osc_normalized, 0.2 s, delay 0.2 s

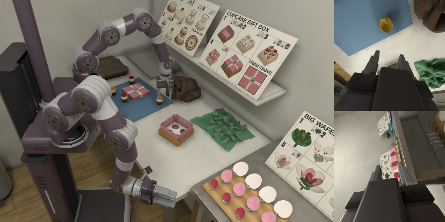R 437 -339 119, 93 -37 0, 0 0 -100, 47. L 442 337 117, 0 -1 -100, 100 1 0, 54. Base. Camera 338 -878 983, 8 78 -62, 100 -6 5

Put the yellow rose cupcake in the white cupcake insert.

[0.000, 0.000, 0.000, 0.000, 0.000, 0.000, -0.01, -0.051, 0.147, -0.007, 0.000, 0.000, 0.000, -0.15, 0.000, 0.000, 0.000]
